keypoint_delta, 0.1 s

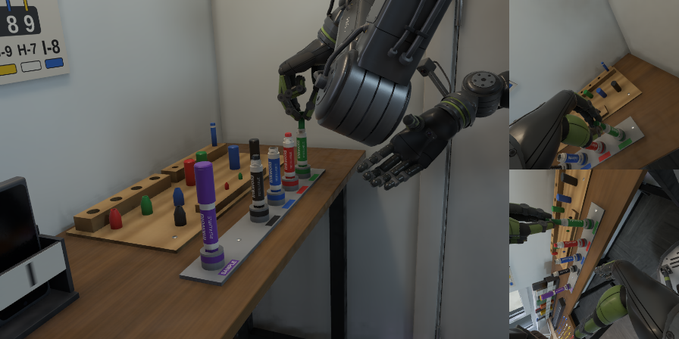R 200 212 743, -67 -8 -74, -49 79 37, 96, tips 15 -12 123, 21 106 124, 4 106 125, -13 107 122, -28 104 102. L 78 172 869, -6 100 2, 90 7 -44, 2, tips 15 -38 124, 24 -57 125, 6 -53 125, -10 -43 56, -22 -41 51. Camera 1045, -2 30 95, 100 6 0

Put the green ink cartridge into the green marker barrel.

R500500500500500500500500501t500500500 L500506500497500502505500498t501492497i499507498m500502499r500500500l501501501
